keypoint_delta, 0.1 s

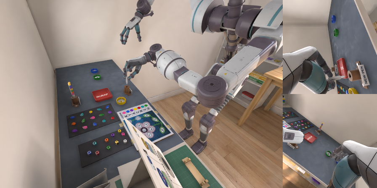R -64 295 1091, 0 100 0, -83 0 -55, 119, tips 21 -13 152, 30 130 154, 6 130 155. L -80 438 781, -40 55 -74, 90 7 -44, 0, tips 22 -44 153, 24 -72 154, 9 -56 78. Base. Camera 557, 2 59 81, 100 -3 0

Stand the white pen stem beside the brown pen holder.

R500500500 L505505496492500503485500511t502493498i501506498m500500500 B500500500
